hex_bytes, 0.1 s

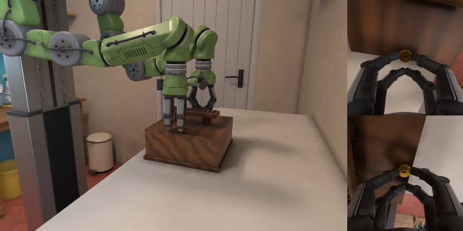R 6 213 676, 0 100 0, -15 0 -99, 18, tips 19 -18 146, 18 16 146, -18 5 145, -18 -5 145. L 108 215 889, 1 100 0, -97 1 24, 18, tips 18 17 146, 18 -17 146, -18 -5 145, -18 5 145. Base. Camera 333, 0 26 97, 100 0 0

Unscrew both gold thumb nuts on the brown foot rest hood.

7FD8127FD7F980E6EDF8D8008008008008008008008008008008008008018128028018176CEF90800800800800800800800800800800800800800800800
